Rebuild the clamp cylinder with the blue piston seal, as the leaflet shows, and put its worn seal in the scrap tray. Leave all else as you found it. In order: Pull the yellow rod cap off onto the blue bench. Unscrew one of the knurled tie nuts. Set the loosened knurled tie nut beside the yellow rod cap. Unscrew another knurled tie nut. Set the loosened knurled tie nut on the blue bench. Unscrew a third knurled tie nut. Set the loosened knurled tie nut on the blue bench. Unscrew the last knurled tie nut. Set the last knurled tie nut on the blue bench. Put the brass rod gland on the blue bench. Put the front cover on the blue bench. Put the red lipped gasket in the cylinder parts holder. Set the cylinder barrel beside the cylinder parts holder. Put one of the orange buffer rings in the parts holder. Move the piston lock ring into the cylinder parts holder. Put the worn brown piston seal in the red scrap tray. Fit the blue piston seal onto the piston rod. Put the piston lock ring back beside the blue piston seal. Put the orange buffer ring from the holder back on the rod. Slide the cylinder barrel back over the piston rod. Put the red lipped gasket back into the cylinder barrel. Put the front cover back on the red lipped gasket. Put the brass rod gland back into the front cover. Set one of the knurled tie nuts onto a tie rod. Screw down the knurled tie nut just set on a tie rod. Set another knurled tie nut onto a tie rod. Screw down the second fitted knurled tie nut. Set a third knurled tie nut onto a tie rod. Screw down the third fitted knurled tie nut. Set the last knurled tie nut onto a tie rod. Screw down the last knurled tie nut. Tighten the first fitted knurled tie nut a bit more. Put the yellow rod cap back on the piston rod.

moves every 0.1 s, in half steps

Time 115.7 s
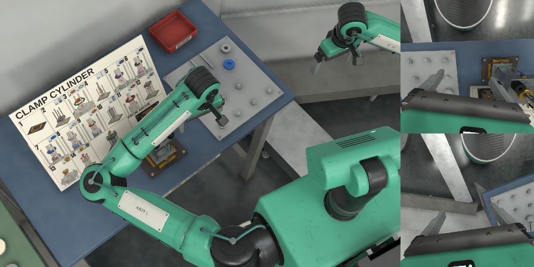C565 R606823458500600499411500454110e690807449 L508835414500600500411500454110e445818358

R499498498 L501498498
E510499
E535495
E568491
E598487
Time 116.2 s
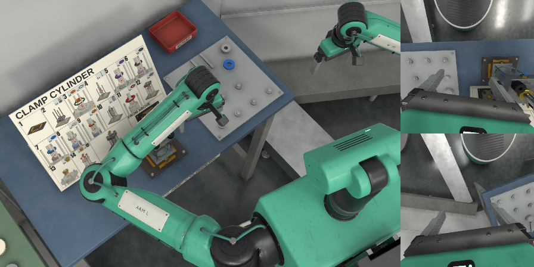C565 R606823458500600499411500454110e690807449 L508835414500600500411500454110e445818359

E615485
E612485
E590488
E556492
hold
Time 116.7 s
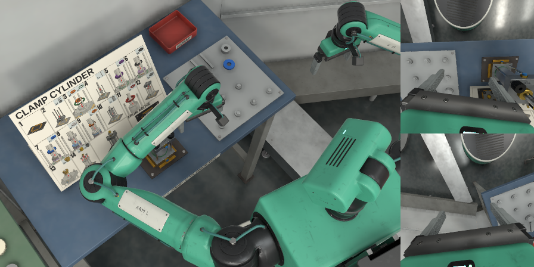C565 R606823458500600499411500454110e690807449 L508835414500600500411500454110e445818359

R500498497
hold
hold
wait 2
L501488492503500500500e492480496
L504474485504500502500e484454494
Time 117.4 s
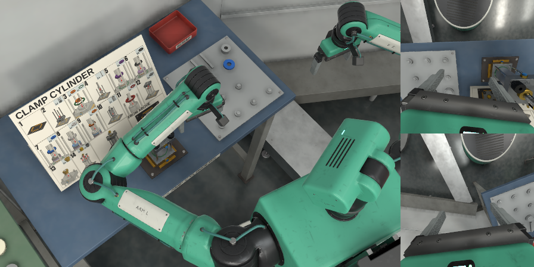C565 R606823458500600499411500454110e690807449 L508834414500600501411501454110e444817358

L506456477508500504500e479430491
L508442473510500503500e478414486
L506428464511500505500e474394477
Re497506502 L497422458512500506500e474382462
L475432451512496506500e470388433
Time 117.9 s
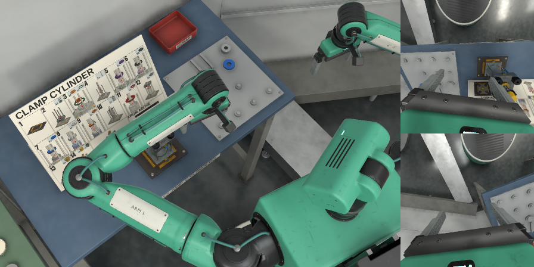C565 R606823458500600499411500454110e690807449 L510819406495599510411500454110e438792353

L450448450508490504500e465404405
L430472449506488501500e467442391
L420488456503488500500e470482394
L415498459501488502500
L413496463502488503500
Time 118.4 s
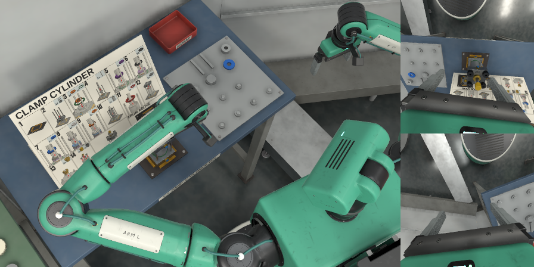C565 R606823457500600499411500454110e690807449 L492812394492599514416501446110e430780326

L416494461502488503500
L421494458502488503500
L421496458504488502500
L421500458503488500500
L424502451501488502500e504512409
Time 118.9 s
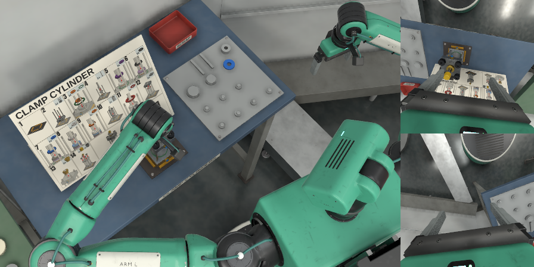C565 R606823457500600499411500454110e690807450 L470811384489598516422502437110e428785302

L430502442502488503500
L437506434502488503500
L441510427501486502500
L444514424498486501500
L449516424498486501500
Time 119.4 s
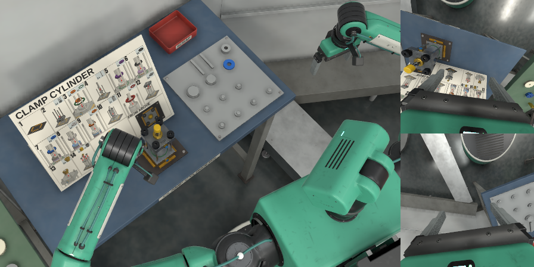C565 R606823457500600499411500454110e690807449 L453814366486598515430501428110e433790275

L456518421500486500500
L462518419500486500500
L464518420500486500500
L461518424498488501500
L458518427498488501500
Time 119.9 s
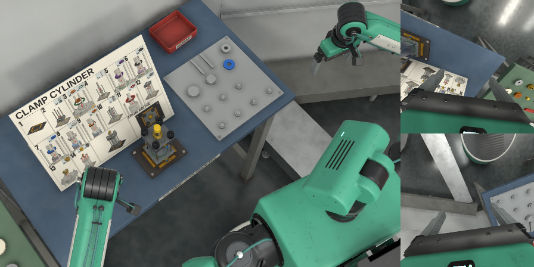C565 R606823457500600499411500454110e690807450 L442819346484598513440501420110e445795251

L457516428500486500500
L456518423500486500500
L454520420500486500500
L454518417498486501500
L457516418498486501500
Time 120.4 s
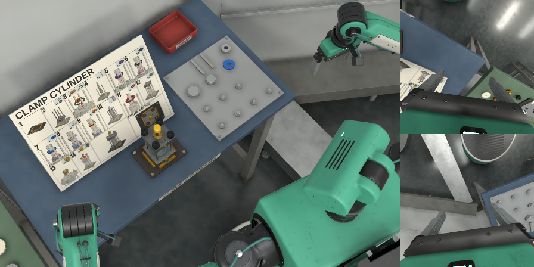C565 R606823457500600499411500454110e689807450 L430824326483598511450501413110e460796233

L461516420500488500500e557510452
L461516424501488502500e551512462
L464516432500488500500e541508471
L471514442498490501500
L478508459498492501500
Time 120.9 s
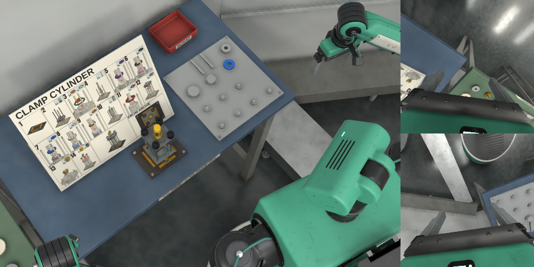C565 R606822457500600499411500454110e690807449 L420829307482598509459501409110e473798223

L486506470
L493502483500498500500
hold
hold
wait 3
L504496499
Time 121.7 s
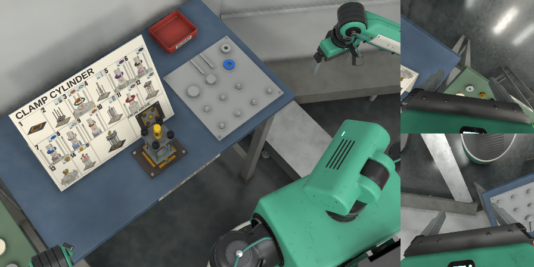C565 R606823457500600499411500454110e690807449 L418830303482598509461501408110e475798222

hold
hold
hold
R502496499 L502496499
R502490499e500490500 L502488499e498494501
R502478499e500478500 L502478499e500482500
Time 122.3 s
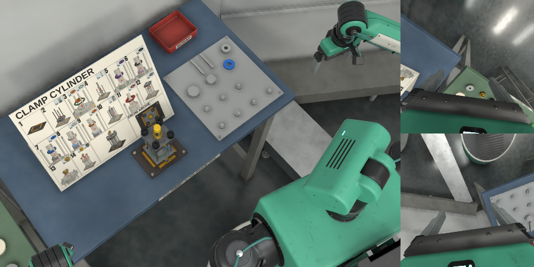C565 R606821458500600499411500454110e689806450 L418828303482598509461501408110e475798222

R503468498e500468500 L502466499e500468500
R503458498e498462501 L503458498e500460500
R502448499e497456502 L502448499e498456501
R502444499e497450502 L502442499e497452502
R502448499e498452501 L502446499e497452502
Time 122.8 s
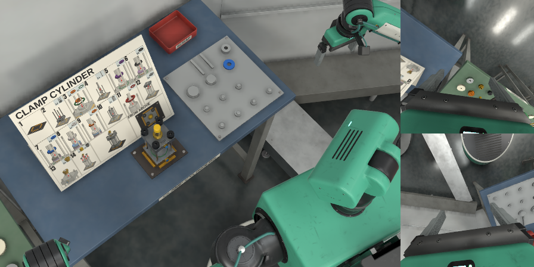C565 R606809457500600499411500454110e689795450 L418816303481598509461501408110e475788222

R503454500e500454500 L503454500e500454500
R502452499e498454501 L503452500e498454501
R502452499e498454501 L502452499e498454501
R502452499e498456501 L502452499e500454500
R502454499e500456500 L503454498e500454500
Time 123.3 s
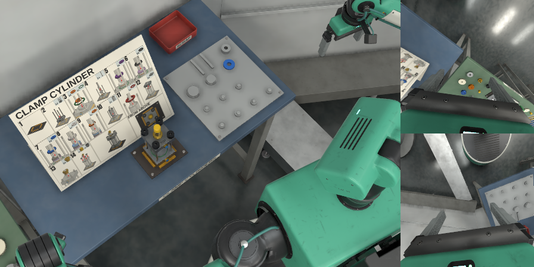C565 R606796457500600499411500454110e689783450 L418804303482598509461501408110e475775222

R502454499e500454500 L503454498e500454500
R503452498e500452500 L502452499e500452500
R503452498e500454500 L502452499e498452501
R502452499e500454500 L502450499e498454501
R502454499e498454501 L502452499e498454501
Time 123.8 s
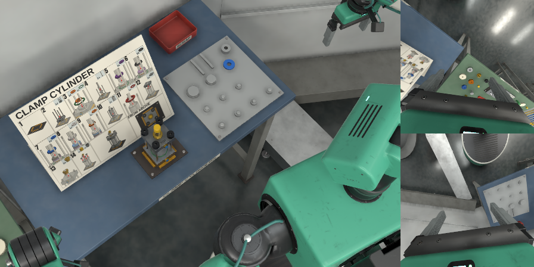C565 R606784457500600499411500454110e689771450 L418791303481598509461501408110e475763222

R502456499e500458500 L502456499e500456500
R503458498e500458500 L503458498e500456500
R503460498e500460500 L503458498e500460500
R503458500e498460501 L502458499e498460501
R502462499e500462500 L502462499e498462501
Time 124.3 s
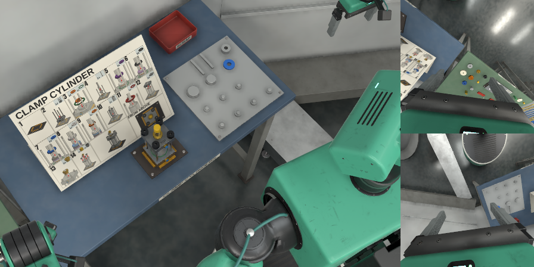C565 R606773458500600499411500454110e689760450 L418780303481598509461501408110e475752222

R502470499e502464499 L502470499e502462499
R503482498e503476498 L502480499e502472499
Re502490499
hold
hold
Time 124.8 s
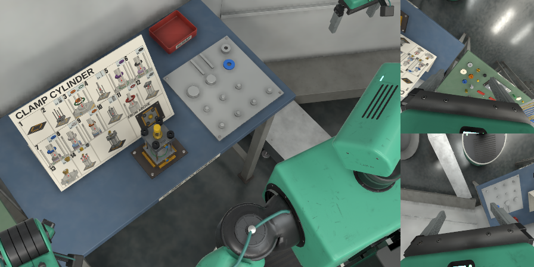C565 R606770457500600499411500454110e690754449 L418778303482598509461501408110e475746222

R502496499
L503496498
B500501500
B500508500
L502498499 B501520500
B502534500
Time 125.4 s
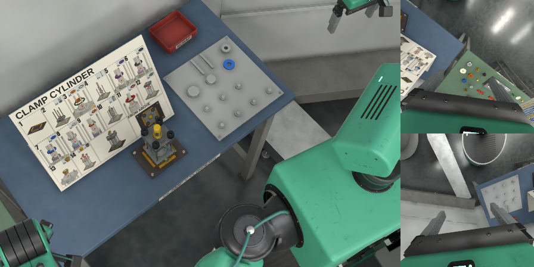C565 R604771457500600499411499454110e686754448 L416776302481598508461500408110e472746220

B502545500
B502554500
B502561500
B503564500
B503563500
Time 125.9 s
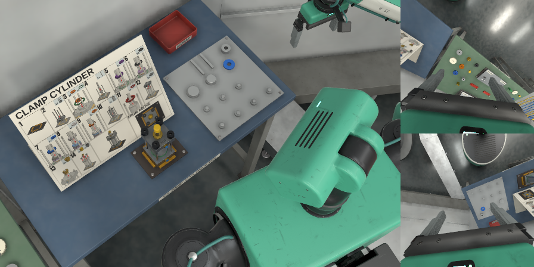C565 R576770444500600499411500454110e660754436 L389777290481598509461501408110e446746208

B503559500
B502554500
B502544500
B501532500
B500518500
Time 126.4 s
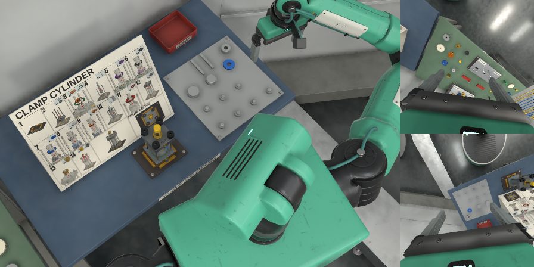C565 R552770433501600499411500454110e637754425 L364778279482598509461501408110e423746198

hold
hold
hold
hold
hold
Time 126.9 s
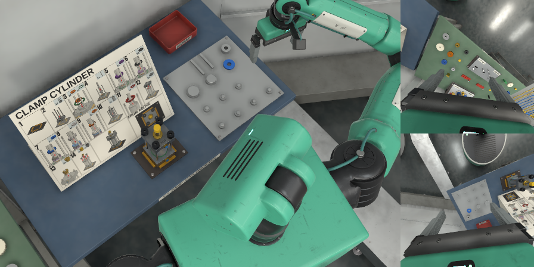C565 R553770433500600499411499454110e636754424 L365777279481598509461501408110e421746197

hold
hold
hold
hold
hold
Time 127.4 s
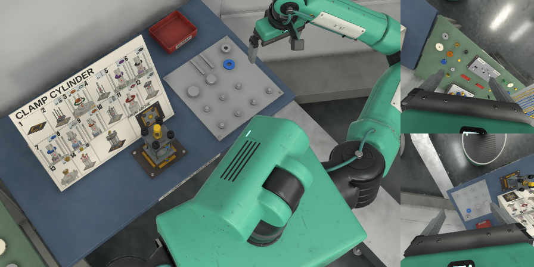C565 R552770432500600499411500454110e636754424 L364777278482598509461501408110e421746197

E498501
E483507
E455519
E422533
E397543
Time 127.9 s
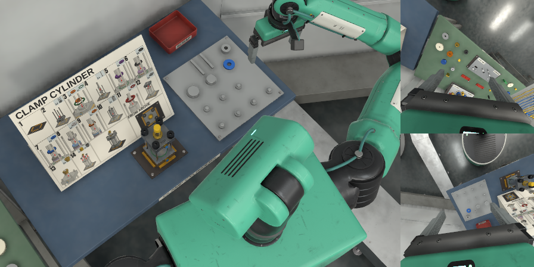C565 R552770432500600499411500454110e636754424 L364777278482598509461501408110e421746197

E388547
E400542
E430529
hold
hold
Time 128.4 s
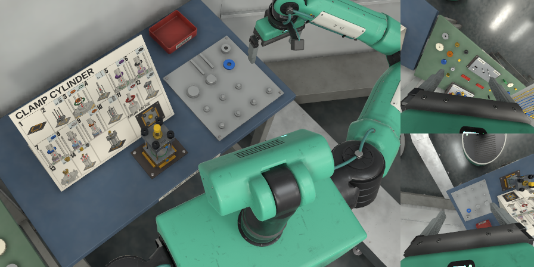C565 R552770432500600499411500454110e636754424 L364777278482598509461501408110e421746197

hold
hold
hold
hold
R496500494500506500460
R484504490500512500500e491490508
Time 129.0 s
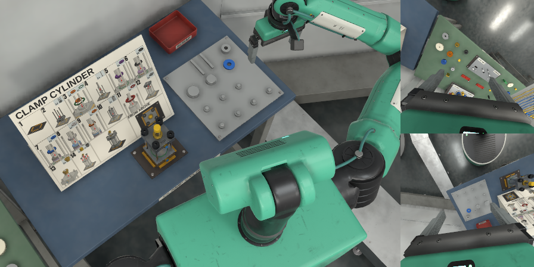C565 R551770432500600499410500456106e635754425 L364777278482598509461501408110e421746197

R473510487500518500500e483482511
R462514481500524500500e478480516
R453518476500532500500e470476519
R446520471502536501500e468468521
R443520470501536503500e461464521
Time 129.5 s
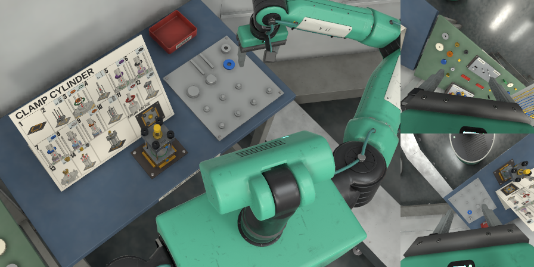C565 R540774427501600499402500479070e629748429 L364777278482598509461501408110e421746197

R443520468499538502500e452474522 Le497502501
R445520469499538502500e444494523
R444520471499538502500e442508522
R444520473499536502500e436508521
R446520473500536500500e439506519 Le500496500
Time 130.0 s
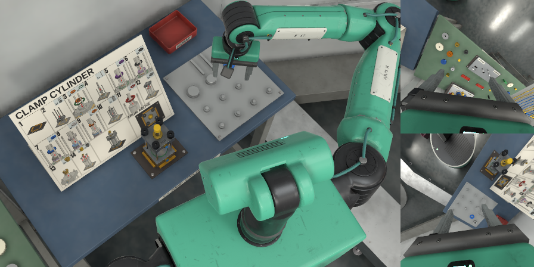C565 R525780420500600499401500513070e614746435 L364777278482598509461501408110e421747197

R446516473500538500500
R446516473499538502500
R443518474499536502500
R443518476502536501500
R439518475502538501500
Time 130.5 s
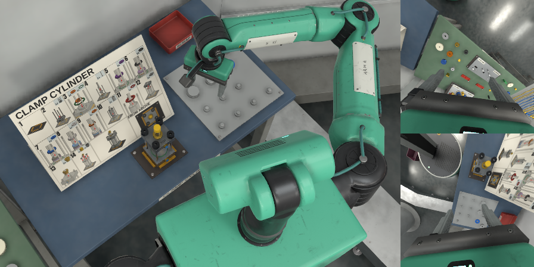C565 R509785413500600500411500546070e597748438 L364777278482598509461501408110e421746197

R439516473499538502500
R441518474499538502500
R447522476500536500500
R455520478502532501500
R462514481501526503500
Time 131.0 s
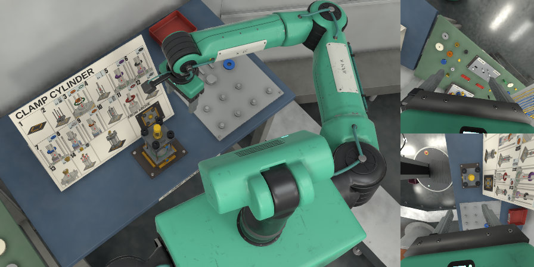C565 R494791407500600500431500572070e579751439 L364777278482598509461501408110e421746197

R474510485499520502500
R485508489500514500500
R494504494
hold
R503498499499500502500
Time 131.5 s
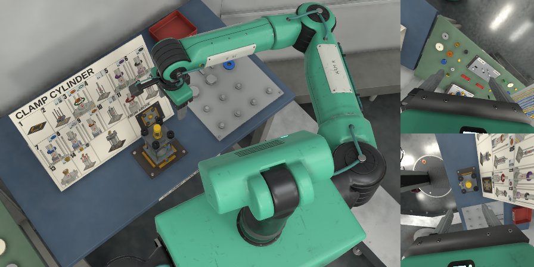C565 R489793404500600500439500579070e574752438 L364777278482598509461501408110e421746197

hold
R503498499500502500475
R503500499500506500500
R501504498500510500500
R499506497500518500500
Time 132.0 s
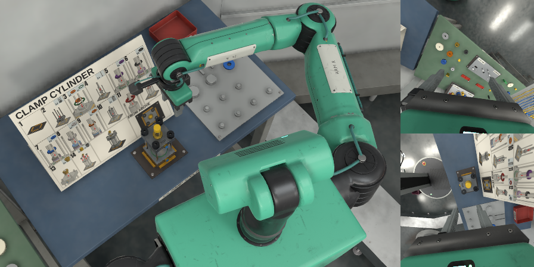C565 R489793404499600500443500582045e574752438 L364777278482598509461501408110e421746197

R497508497500526500500
R494512494500532500500
R492516493500536500500
R492516493502536501500
R493516496501536503500
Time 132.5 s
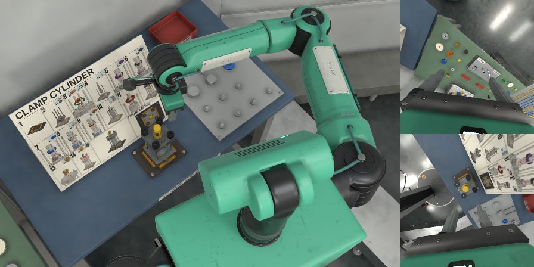C565 R486797403500600500468500595045e572755438 L364777278482598509461501408110e421746197

R495516496499538502500
R495516496500538500500
R494516494500538500500
R492516493500538500500
R492516493500536500500
